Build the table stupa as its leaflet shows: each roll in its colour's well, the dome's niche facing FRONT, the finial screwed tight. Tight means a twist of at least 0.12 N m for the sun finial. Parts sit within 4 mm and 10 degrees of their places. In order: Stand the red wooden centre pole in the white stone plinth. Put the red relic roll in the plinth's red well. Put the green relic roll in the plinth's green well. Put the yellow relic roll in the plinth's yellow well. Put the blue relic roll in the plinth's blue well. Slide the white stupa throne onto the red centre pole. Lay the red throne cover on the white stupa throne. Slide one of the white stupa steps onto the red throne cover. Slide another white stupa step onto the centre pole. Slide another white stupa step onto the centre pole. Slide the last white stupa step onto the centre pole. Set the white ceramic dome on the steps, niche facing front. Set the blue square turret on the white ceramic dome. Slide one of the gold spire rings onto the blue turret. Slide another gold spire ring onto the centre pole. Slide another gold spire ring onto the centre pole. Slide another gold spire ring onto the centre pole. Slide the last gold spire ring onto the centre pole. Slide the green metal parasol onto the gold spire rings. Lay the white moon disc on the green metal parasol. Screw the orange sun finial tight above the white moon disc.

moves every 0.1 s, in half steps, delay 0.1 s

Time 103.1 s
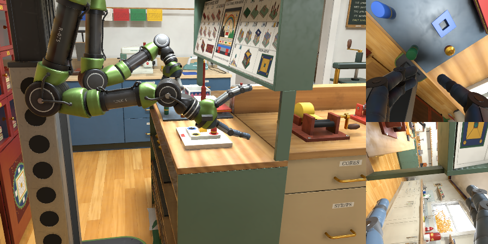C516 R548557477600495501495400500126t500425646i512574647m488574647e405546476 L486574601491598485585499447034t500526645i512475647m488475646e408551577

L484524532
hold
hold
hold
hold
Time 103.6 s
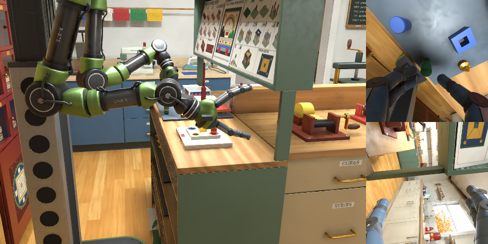C516 R548557477600495501495400500126t500425646i512574647m488574647e405546476 L483579608491598485587500450034t500526645i512475647m488475646e408551575

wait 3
L499500498
hold
hold
L500516497
L502530499
L500540500
L498536501t500496500i500504500m500504500
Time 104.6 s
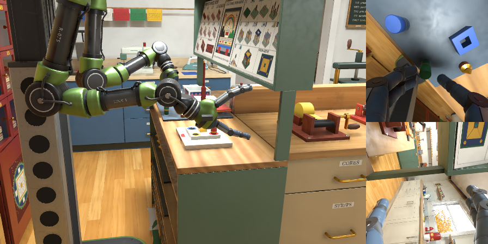C516 R548557477600495501495400500126t500425646i512574647m488574647e405546476 L483582608491598485587500450034t500526645i512475647m488475646e407551575

L497526500t500495500i500505500
L499516498t500495500i500505500m500504500
Lt500495500i500505500m500504500
Lt500495500i500505500m500504500
Lt500495500i500505500m500504500
